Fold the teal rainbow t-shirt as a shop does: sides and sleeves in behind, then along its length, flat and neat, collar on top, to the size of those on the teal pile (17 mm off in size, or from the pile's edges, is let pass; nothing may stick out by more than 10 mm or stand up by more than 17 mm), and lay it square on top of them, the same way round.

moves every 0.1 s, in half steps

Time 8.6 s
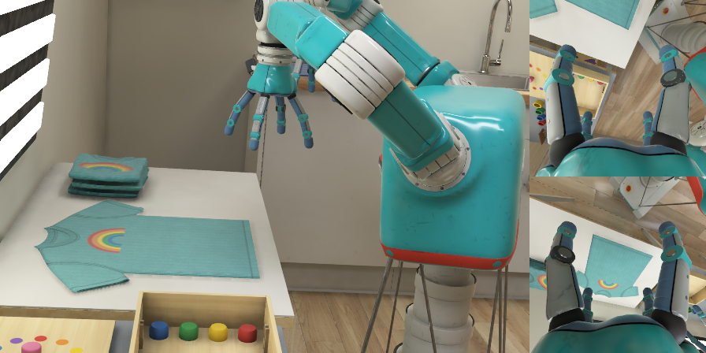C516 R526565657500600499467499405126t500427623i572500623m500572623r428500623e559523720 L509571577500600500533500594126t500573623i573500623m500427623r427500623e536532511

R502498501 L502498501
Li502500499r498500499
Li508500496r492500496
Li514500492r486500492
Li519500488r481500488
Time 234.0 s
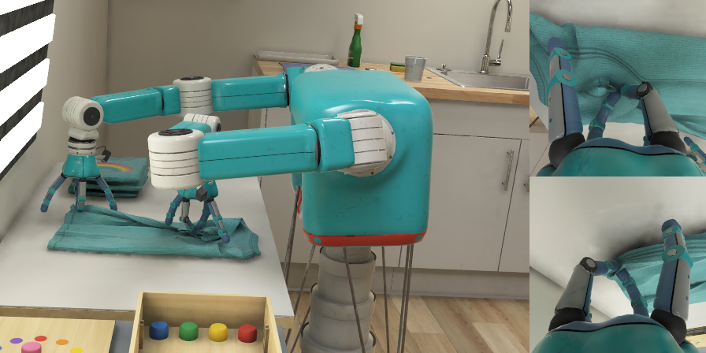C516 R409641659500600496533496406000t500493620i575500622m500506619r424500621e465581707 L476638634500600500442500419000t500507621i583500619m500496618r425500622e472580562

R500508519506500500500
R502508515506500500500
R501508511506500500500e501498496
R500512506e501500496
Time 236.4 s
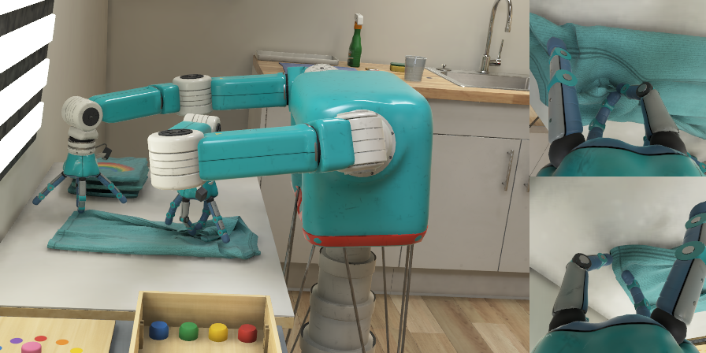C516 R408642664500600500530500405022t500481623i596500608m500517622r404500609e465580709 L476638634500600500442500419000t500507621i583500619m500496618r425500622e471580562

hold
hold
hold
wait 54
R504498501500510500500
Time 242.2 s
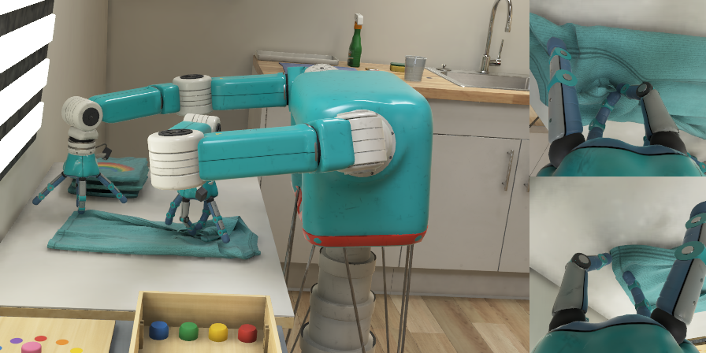C516 R408642664500600500530500405026t500480623i597500608m500520623r404500608e465580709 L476638634500600500442500419000t500507621i583500619m500496618r425500622e471581562

R506498502500518500500t500501500
R507496504500522500500
R507496504500526500500m500498500
R509496505500530500500m500499500
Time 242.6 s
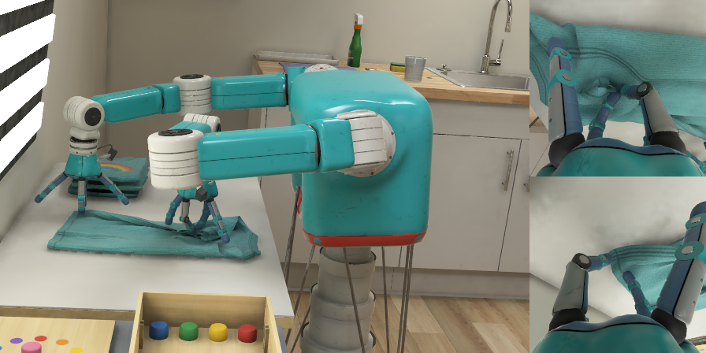C516 R409642665500600500517500401025t500481623i597500608m500520623r404500608e465581711 L476638634500600500442500419000t500507621i583500619m500496618r425500622e471581562

R511496505500532500500t500501500
R511496505500534500500
R509498505499536502500m500498500
R510498503499536502500m500499500
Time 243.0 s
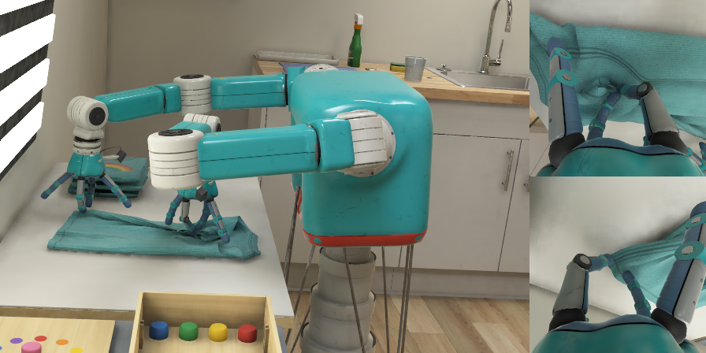C516 R411642666500600500492500400024t500482623i597500608m500519623r404500608e464581715 L476638634500600500442500419000t500507621i583500619m500496618r425500622e471581562

R511496505500534500500
R509496505500530500500m500501500e499494510
R508498502500528500500m500501500
R508496502500524500500m500501500
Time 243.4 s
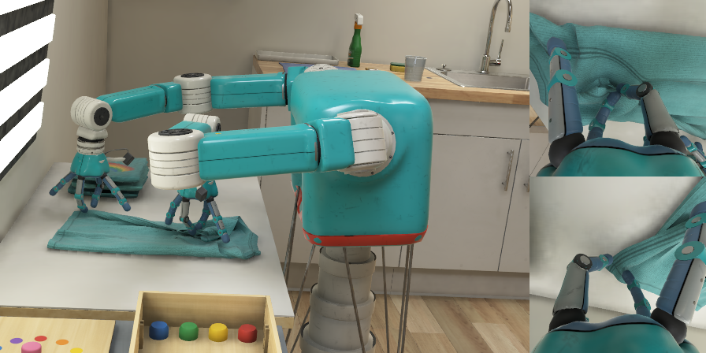C516 R413642667500600500465500406023t500482623i597500608m500518623r404500608e464581717 L476638634500600500442500419000t500507621i583500619m500496618r425500622e472580562

R507498504500518500500m500499500
R505504504500510500500m500499500
R504512501
R503518499
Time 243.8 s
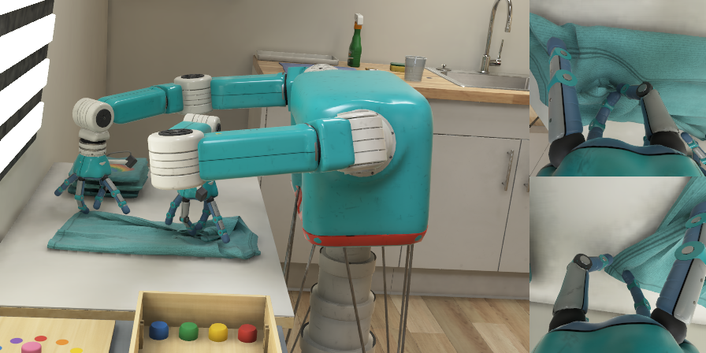C516 R414643667500600500456500410023t500482623i597500608m500518623r404500608e465582718 L476638634500600500442500419000t500507621i583500619m500496618r425500622e472580562

R502516501
R502508501
Rm500501501
Rm500502501
hold
Rm500503502
hold
Rm500504502
hold
Rm500504503
Rm500505503
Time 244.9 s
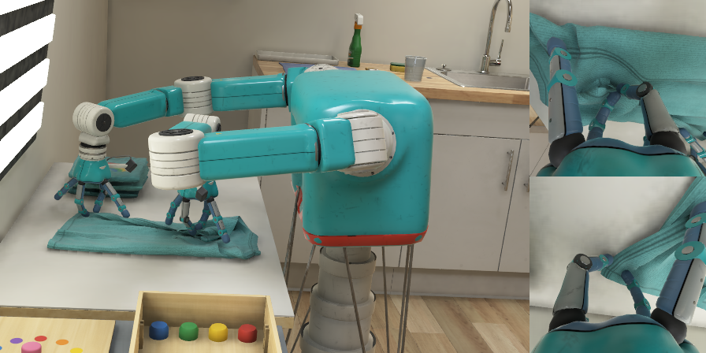C516 R414645667500600500457500410021t500482623i597500608m500516622r404500608e465583718 L476638634500600500442500419000t500507621i583500619m500496618r425500622e472580562

hold
hold
hold
Rm500506503
hold
hold
Rm500507503
hold
hold
hold
Rm500508503
hold
hold
Rm500508504
hold
hold
Rm500509503
hold
hold
hold
Rm500509504
hold
hold
Rm500510504
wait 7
Rm500511503
hold
hold
hold
Rm500510504
hold
hold
Rt500501500m500502501
Rt500508497i498500502m500490496r502500502
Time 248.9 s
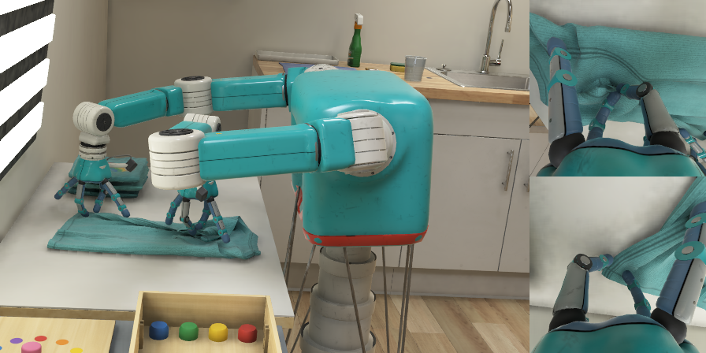C516 R414645667500600500457500410022t500483623i597500608m500518623r404500608e465583718 L476638634500600500442500419000t500507621i583500619m500496618r425500622e472580562

Rt500502499i500500501m500498499r500500501
Rt500508496i497500503m500488495r503500502
Rt500513493i495500504m500482490r504500503
Rt500515491i493500506m500480487r506500505
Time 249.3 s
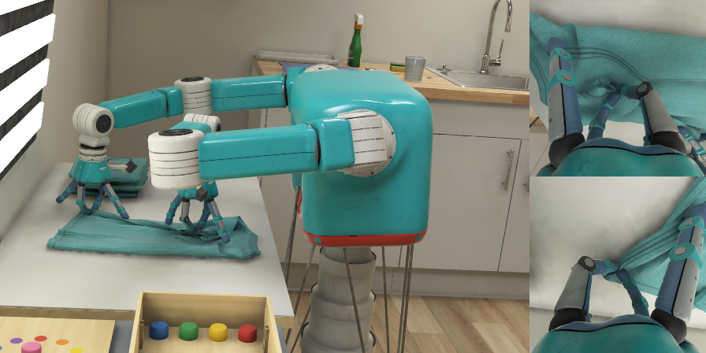C516 R414646667500600500457500410000t500492619i593500612m500506617r409500613e465583718 L476638634500600500442500419000t500507621i583500619m500496618r425500622e472580562

Rt500508495m500487492r505500504
Rt500512492i495500504m500482487
Rt500514491i495500504m500480485r503500502
Rt500518487i495500503m500475479
Rt500520485m500474477r502500501
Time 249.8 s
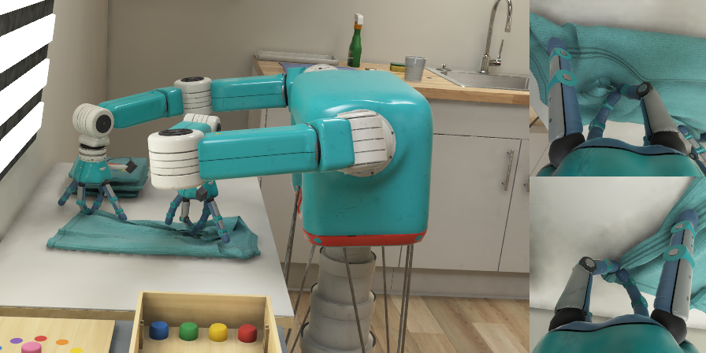C516 R414646667500600500457500410000t500493619i588500615m500505617r414500617e465583718 L476638634500600500442500419000t500507621i583500619m500496618r425500622e472580562

Ri497500502m500473477r502500501
Rt500521485i494500503r503500502
Rt500521484m500473476r504500502
Ri495500503
Rt500521483i494500503m500472475
Rr503500501
Rr503500502
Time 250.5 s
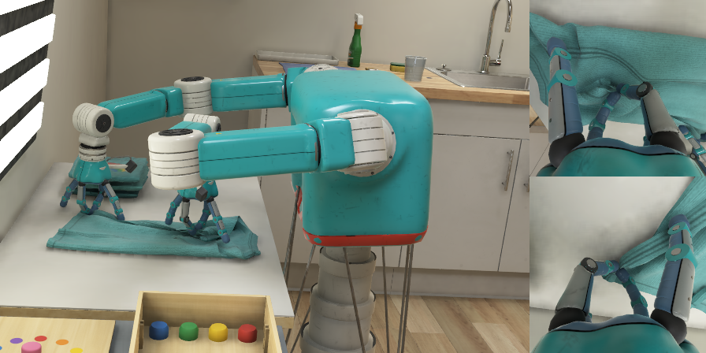C516 R414646667500600500457500410000t500493620i581500619m500505618r421500621e465583718 L476638634500600500442500419000t500507621i583500619m500496618r425500622e472580562

Ri495500503m500472474r504500502
Ri494500503
Ri495500503r501500500
Ri496500502r501500500
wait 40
R498490499499498502500
R495480496499494502500
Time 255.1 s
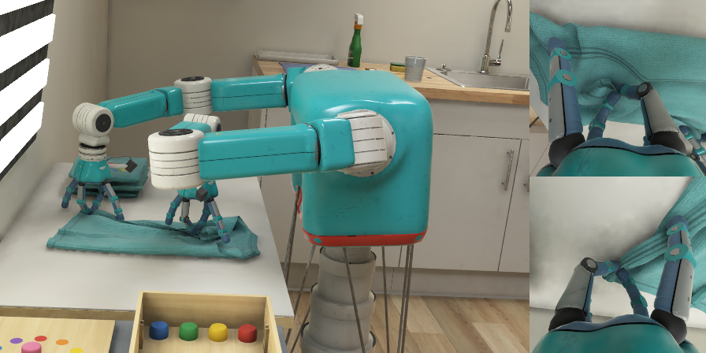C516 R414645667500600500457500410000t500493620i580500620m500505618r425500622e465583718 L476638634500600500442500419000t500507621i583500619m500496618r425500622e472580562

R493472496497490501500i496500502
R494470494498490499500i497500501
R492468491498490499500
R492470487497488501500
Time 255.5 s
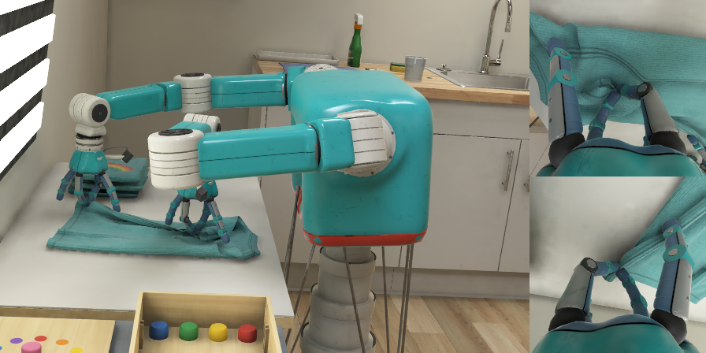C516 R412640666500600498463499407000t500493620i576500622m500505618r425500622e464580716 L476638634500600500442500419000t500507621i583500619m500496618r425500622e472580562

R494474486496486501500
R495476484496484501500 L504498501
R494476479495480503500
R496478474493478502500 L503498499
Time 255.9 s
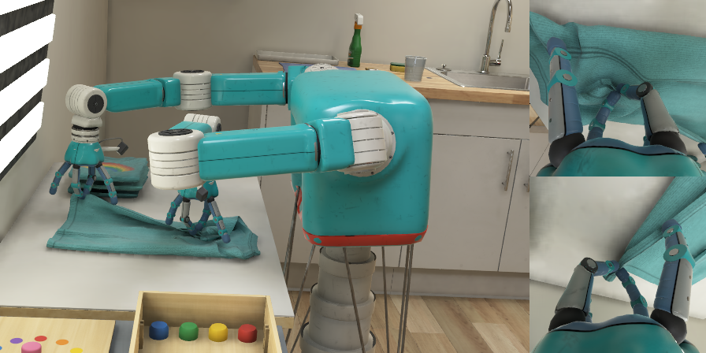C516 R410635662500600495474496404000t500493620i575500622m500505618r425500622e464578713 L476638634500600500442500419000t500507621i583500619m500496618r425500622e471580562

R497482470493478502500 L503498499
R495484469494478505500
R495488469494478505500
R495492469493478502500
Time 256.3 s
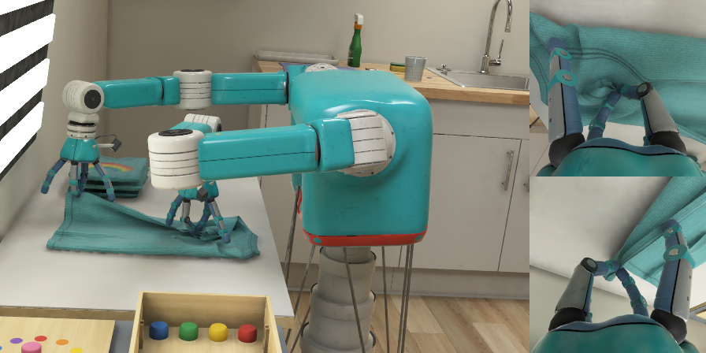C516 R409632656499600490491490401000t500493620i575500622m500505618r425500622e465576707 L476638634500600500442500419000t500507621i583500619m500496618r425500622e472581562

R498498468493480502500 L504498499
R501504469493482502500
R503510470493482502500
R503514471493484502500 L502498501
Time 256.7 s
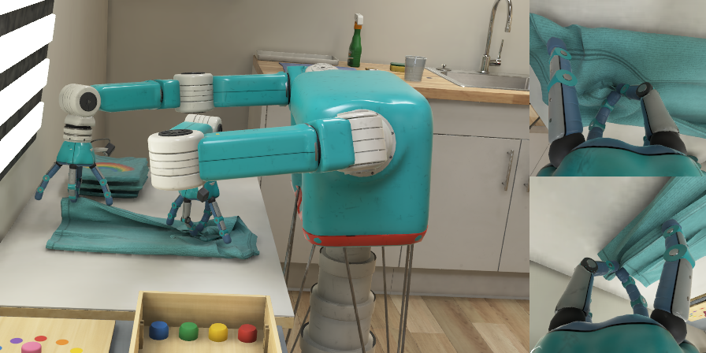C516 R408633648500599484508484402000t500493620i575500622m500505618r425500622e466577701 L476638634500600500442500419000t500507621i583500619m500496618r425500622e472581562

R504518474493486502500
R503518476495488503500
R504520480495490503500 L502498501
R503520484495492503500
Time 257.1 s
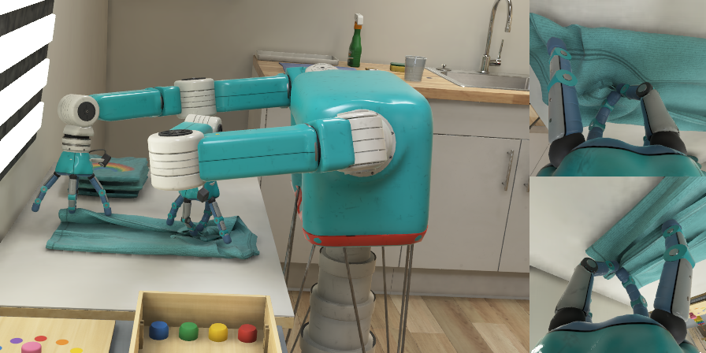C516 R409637643500598480517481403000t500493620i575500622m500505618r425500622e467580696 L476638634500600500442500419000t500507621i583500619m500496618r425500622e472581562

R502520486496494501500
R502516488497496501500 L503498499
R502508492
L502498501
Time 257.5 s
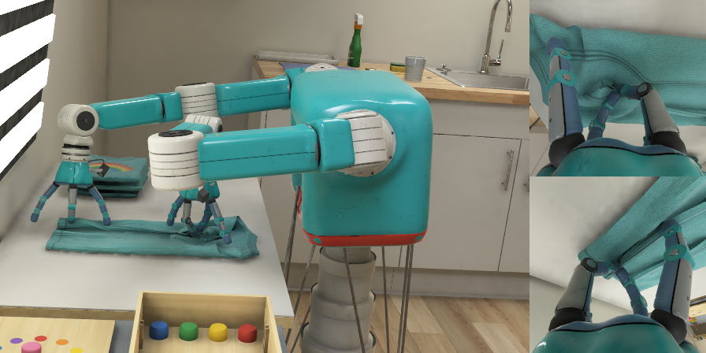C516 R409642640500598478521478405000t500493620i575500622m500505618r425500622e468582693 L477638634500600500442500419000t500507621i583500619m500496618r425500622e472581561

hold
hold
hold
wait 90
R502498501500498500500 L502500494
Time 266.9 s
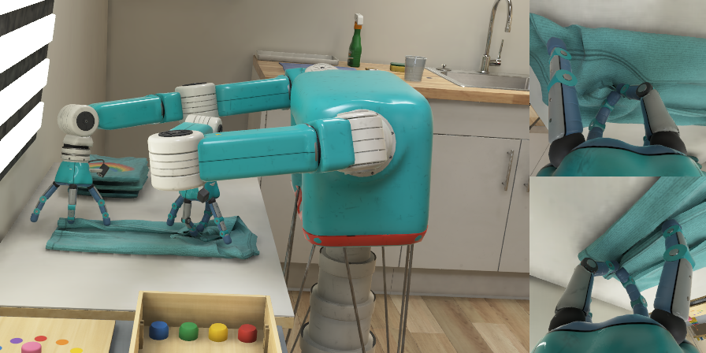C516 R409642640500598478521478405000t500493620i575500622m500505618r425500622e468582693 L477638634500600500442500419000t500507621i583500619m500496618r425500622e472581562

R501500503 L504502489
R501500503 L504504487
R501500504m500473475 L504504489i502500498m500528474
Rt500515489i506500498m500480484r495500497 L502502492t500484487i504500497m500520484r494500497
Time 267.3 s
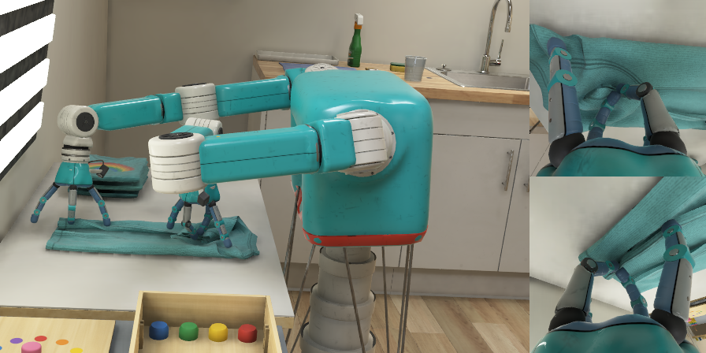C516 R409642641500598478521478405000t500493620i575500622m500505618r425500622e468582693 L477639631500600500442500419000t500507621i583500619m500496618r425500622e472581559

R502498501t500501499i514500492m500497498r486500492 Lt500500497i507500495m500501498r488500494
Rt500491503i515500491m500511504r486500492 Lt500511501i513500490m500486504r483500489
Rt500489504m500513505r485500490 Lt500513502m500482505r487500491
Rt500490503i510500492m500513504r490500492 Lt500512503m500482506r490500492
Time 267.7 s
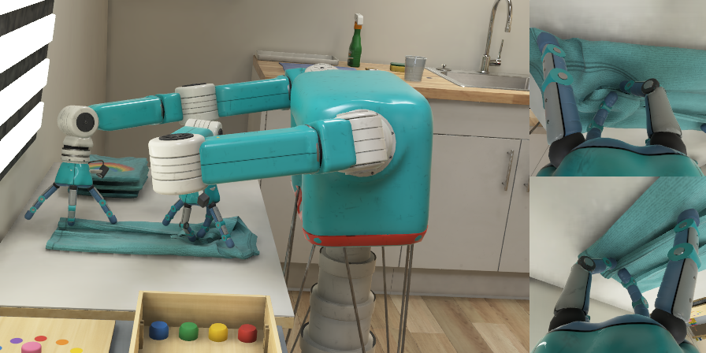C516 R409642641500598478521478405012t500486622i590500614m500512621r410500614e468582693 L477640631500600500442500419015t500516622i590500614m500487621r410500613e472582559

Rt500496501m500506502 Lt500505502i506500495m500492503
Lt500501501i505500495m500498501
R503496499498500499500t500501500 L501496498t500499500i503500497r498500499
R502496486494500500500m500499500r499500500 L499494489i503500498
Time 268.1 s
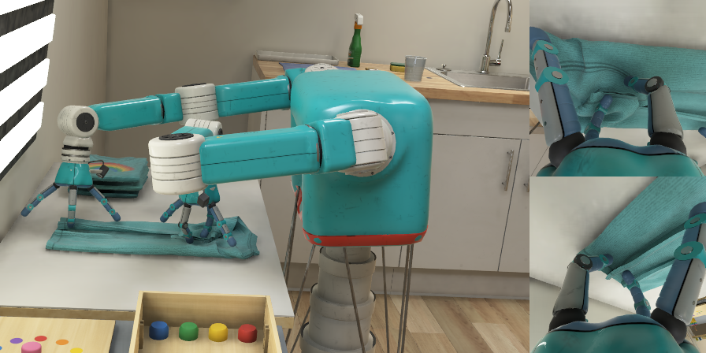C516 R409642640500597477521478405022t500482623i596500608m500518623r404500608e468582693 L477640631500600500442500419027t500521624i594500611m500480624r404500608e472581558

R505498472489500501500 L500492479i502500498
R506496468487500502500 L502488480502502501500
R508494475487500502500t500499500m500501500 L501484484
R509484486491498503500 L502476488500504500500
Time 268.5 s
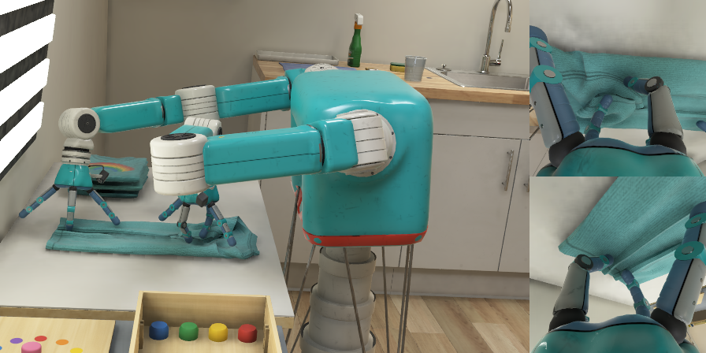C516 R410642634499595469521469407021t500483623i596500608m500517623r403500608e469584693 L477638627500600501441500419027t500520623i596500609m500480624r404500608e474580554

R509470497496494505500t500497500m500503500e489490536 L504470489498508499500t500501500m500499500
R510454507501492509500t500498500m500502500 L503464490500508500500
R513444512505490510500 L503462490500508500500
R514448515506484508500 L502466488500510500500
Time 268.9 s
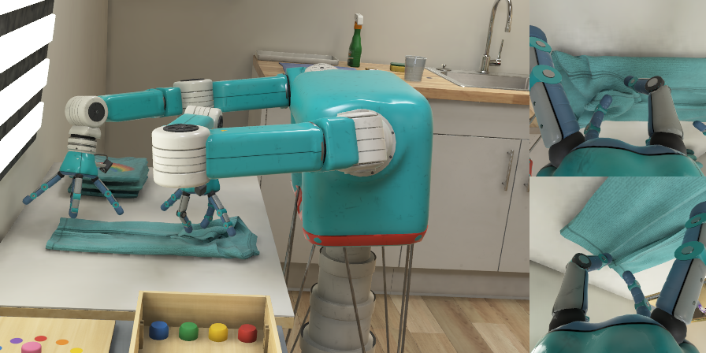C516 R412633635495595469528471409026t500480623i596500608m500519623r404500608e466580702 L477631624500600500436500423029t500521623i596500609m500479624r404500609e474576551

R518456516506480506500m500501500 L502470486502512501500
R523462520506480506500 L502474482502512501500
R526462525506480506500 L503474478504514501500
R529466528507478504500 L503476478504514501500
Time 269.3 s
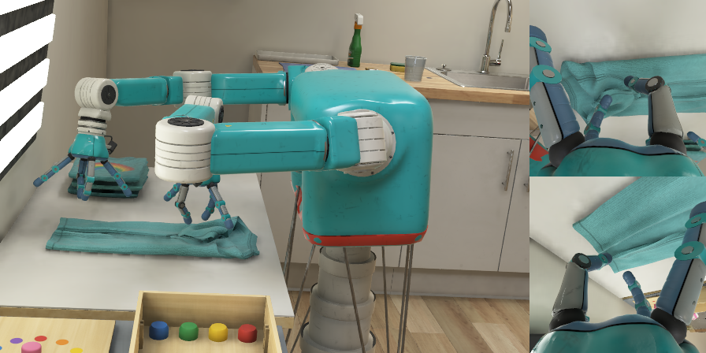C516 R416625640495596473543477413027t500480623i596500608m500520623r404500608e464576710 L477625620500600502429501430029t500521623i596500609m500479624r404500609e476572546

R531468529507478504500t500499500 L503478476502514501500
R534470532506480506500 L503478476502514501500
R537472535506480506500 L503478476504514501500
R539478537506480506500e500484546 L504482474504514501500
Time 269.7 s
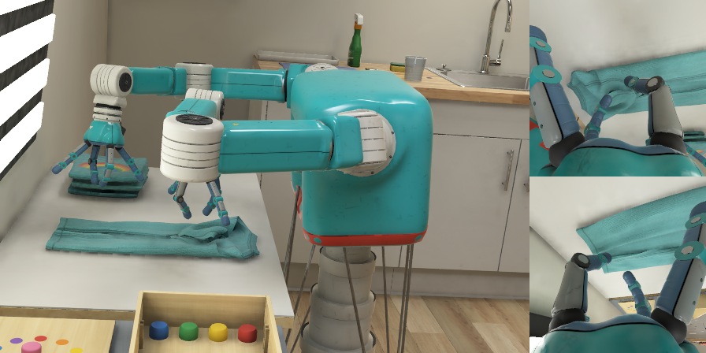C516 R422620646494597476556483419028t500479623i596500608m500520623r404500608e464573720 L477621616499600504423502437029t500521623i596500609m500479624r404500609e479570540

R539480537505480504500m500501500e503484549 L502484473504512501500
R539482537505482504500 L503488476502512501500
R539486537505484504500 L503490476502512501500
R537490537505486504500 L503490476502510501500
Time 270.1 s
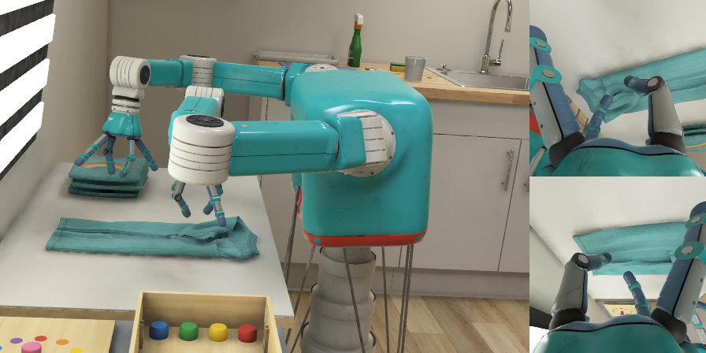C516 R431616655494598480569490428029t500479623i596500608m500521623r404500608e465571731 L478618610499600507416503446029t500521623i596500609m500479624r404500609e483568533

R534494534505486504500 L503492478502508501500
R530496530503488503500 L502494480502508501500
R526496525503490503500 L503496484502506501500
R517496514 L503496490500504500500
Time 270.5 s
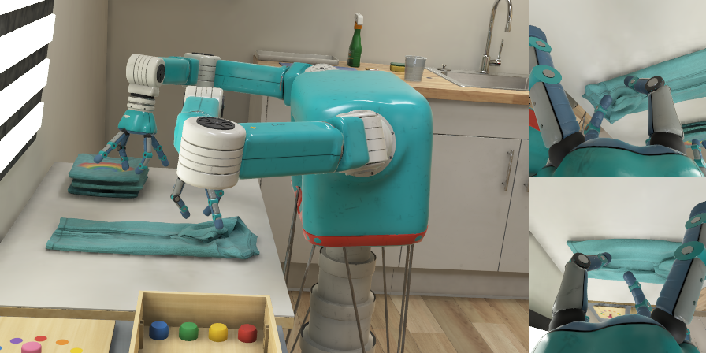C516 R438615662492598482575494435029t500479623i596500608m500521623r404500608e467570738 L478617605499600509413504451029t500521623i596500609m500479624r404500609e487568528

hold
L500498500
hold
R502496501 B499500500
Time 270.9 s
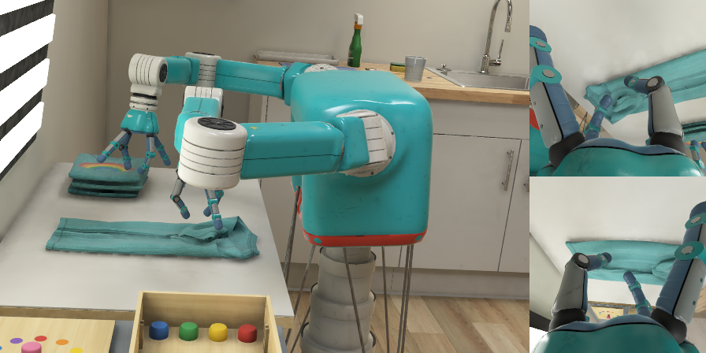C516 R438615662492598482576494435029t500479623i596500608m500521623r404500608e467570739 L478617605500600509413504451029t500521623i596500609m500479624r404500609e487568528

B490500500
B475500500
B463500500
B458500500
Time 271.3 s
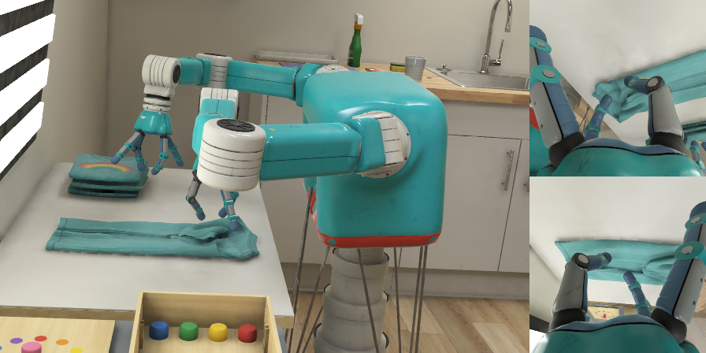C516 R449615662492598482576494435029t500479623i596500608m500521623r404500608e477570739 L488617605500600508413504451029t500521623i596500609m500479624r404500609e497568529

B462500499
B474500499
hold
hold
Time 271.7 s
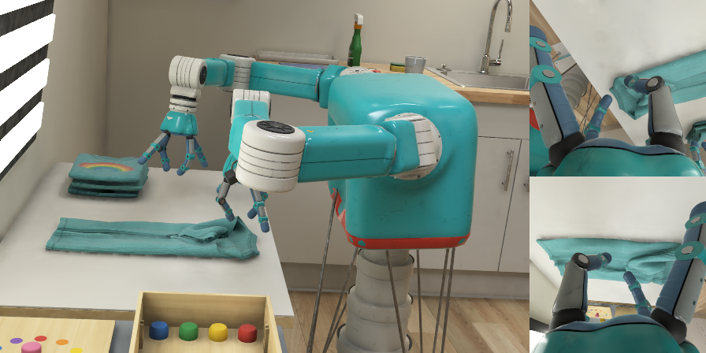C516 R460615663492598482576494435029t500479623i596500608m500521623r404500608e488570740 L499617606499600508413503451029t500521623i596500609m500479624r404500609e508568529

R501500503 L497500501499506502500 B500500500
R510496507500498500500 L505496504500512506500
R510496509 L505496506501516511500
R510498509500498500500 L503498505501518511500
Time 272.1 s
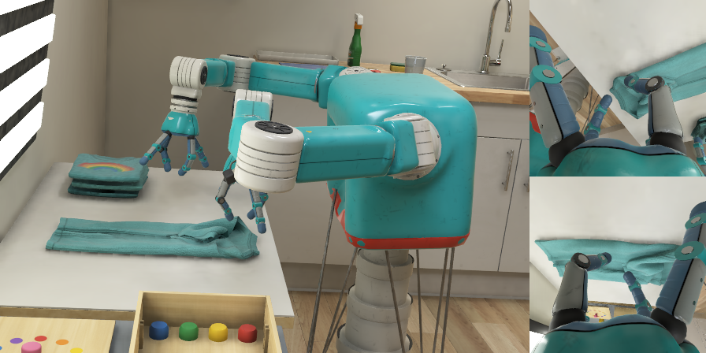C516 R461615664493598482576494436029t500479623i596500608m500521623r404500608e489570741 L499617606496600509409500458029t500521623i596500609m500479624r404500609e508568529

R512498510 L502498507501520511500
R512496510499498502500 L504500508500522513500
R513498511499496502500 L503500509500522513500
R513498512502496501500 L503502509500524513500t500501500m500499500
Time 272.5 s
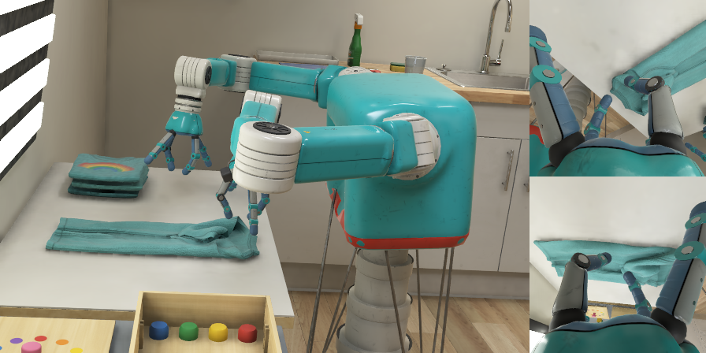C516 R463615666492598482578495437029t500479623i596500608m500521623r404500608e489570744 L499618608488599510404492473029t500521623i596500609m500479624r404500609e508568530

R515498513502496501500 L503502511500526515500
R515496513500496500500 L502502513502526515500
R514498515 L502504515502526515500
R516498516500496500500 L500504515501528517500
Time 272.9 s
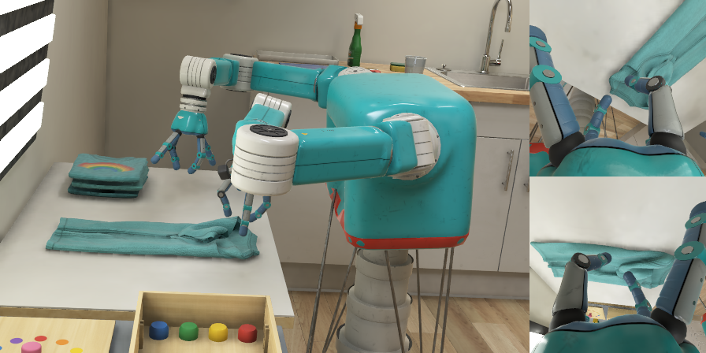C516 R465615669492598482579495439029t500479623i596500608m500521623r404500608e491570748 L499619610481597514402482490030t500522623i596500609m500478624r404500609e507570531

R517498514 L499506516501530517500
R517496514500496500500 L500508519499532516500
R515498513 L500508519500528515500e497590518
R511498512502498501500 L498506518500522513500e506672529
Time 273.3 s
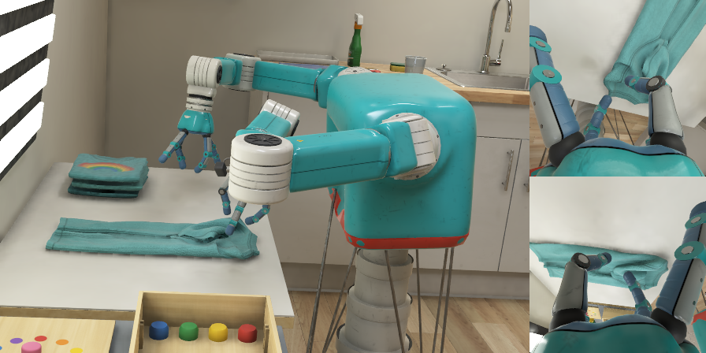C516 R469615672493598482581495441029t500479623i596500608m500521623r404500608e492570751 L498621615472594520406469515031t500522623i596500609m500478624r404500609e506578533

R510498509502498501500 L498506512500518513500e524702551
R513496511500496500500 L496506511500520515500e543696576
R517496514500496500500 L497510518502524515500t500501500m500499500e553658577
R516498516500496500500 L496514520501528517500e549604557
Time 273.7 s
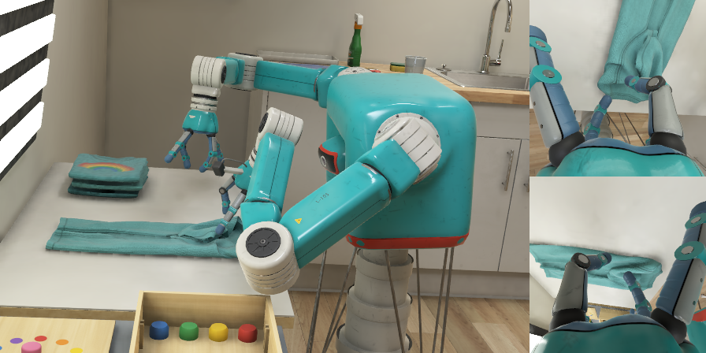C516 R471615675493598482582496443029t500479623i596500608m500521623r404500608e493570754 L497622618467591525413460528031t500522623i596500609m500478624r404500609e512615545

R497500495500500500500 L499500496500500500500
hold
hold
hold
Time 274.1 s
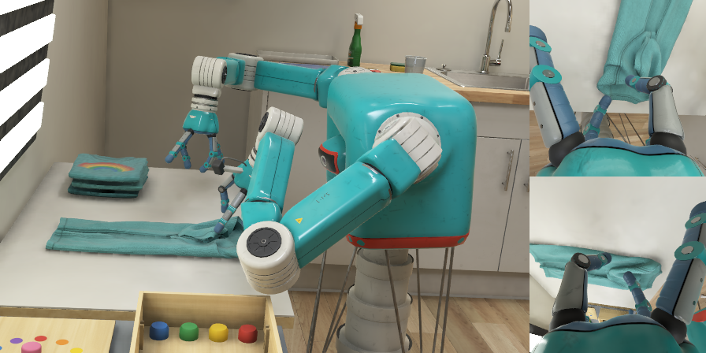C516 R471615675493598482582496443029t500479623i596500608m500521623r404500608e493570753 L497622618466591525413460528032t500523623i596500609m500477624r404500609e512615545

hold
R501496498 L501498498500500500500
Le498490493
R501496498 Le495482488
Le496480486
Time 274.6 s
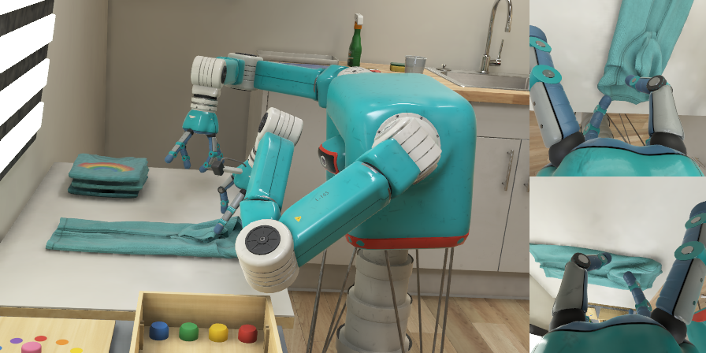C516 R471615674493598482582496443029t500479623i596500608m500521623r404500608e493570753 L496622617466591525413460528032t500523623i596500609m500477624r404500609e512613543

hold
hold
hold
hold
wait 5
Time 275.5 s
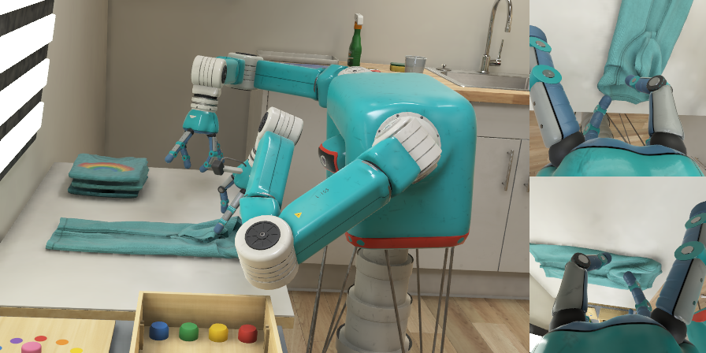C516 R471615674493598482582496443029t500479623i596500608m500521623r404500608e493570753 L496622618466591525413460528032t500523623i596500609m500477624r404500609e511612543

L496494505497498497500e488488505
L491490510494498494500e476474511
L486486512493498489500e471468518
L483486514492496487500e470466522
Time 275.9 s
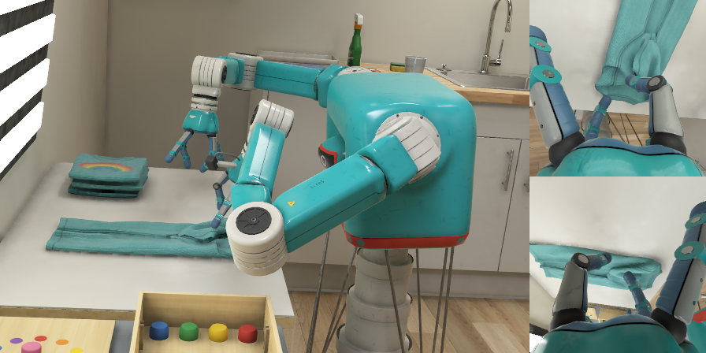C516 R471615674493598482582496443029t500479623i596500608m500521623r404500608e493570753 L494621620472594520410467529032t500523623i596500609m500477624r404500609e507607545

L481484515489496488500e466456521
L480482517489496488500e466448521
L483484516492494487500e473454521
L483486514492496487500e478462524
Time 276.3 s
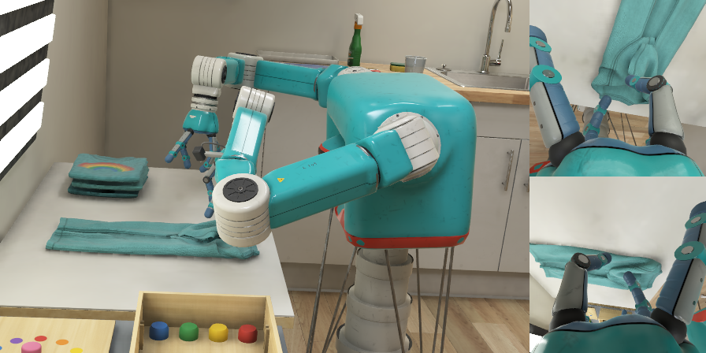C516 R471615674493598482582496443029t500479623i596500608m500521623r404500608e493570753 L490618623481597512406478527032t500523623i596500609m500477624r404500609e500597550

L486486512493496489500e481468519
L489488509494496492500e486472517
L494492505e493484508
L499496502
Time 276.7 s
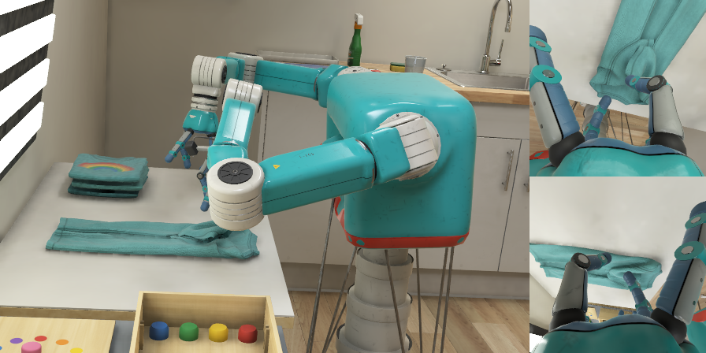C516 R471615674493598482582496443029t500479623i596500608m500521623r404500608e493570753 L488616624485599508405484526032t500523623i596500609m500477624r404500609e497591553

hold
hold
Le497482495
Le495450482
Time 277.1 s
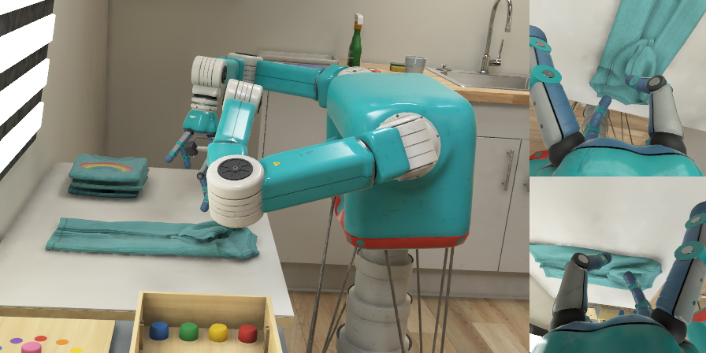C516 R471615674493598482582496443029t500479623i596500608m500521623r404500608e493570753 L488616624485599508405484526032t500523623i596500609m500477624r404500609e497590553

Le496430480
Le498424480
Le500424485
Le503422490
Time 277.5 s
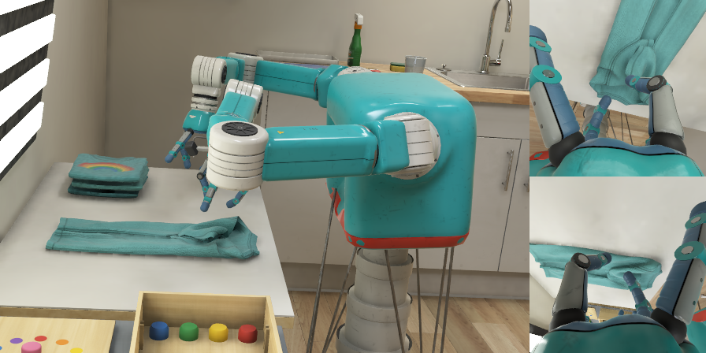C516 R471615674493598482582496443029t500479623i596500608m500521623r404500608e493570753 L488616625485599508405484526032t500523623i596500609m500477624r404500609e496573548

Le504430493
Le503456497
hold
hold
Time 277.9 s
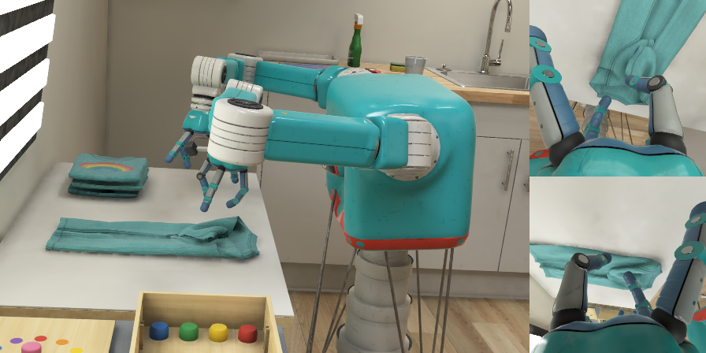C516 R471615674493598482582496443029t500479623i596500608m500521623r404500608e493570753 L488616624485599508405484526032t500523623i596500609m500477624r404500609e497563548

hold
hold
R506498502 L501500503499506502500
R510500503503498499500 L505502506501510504500
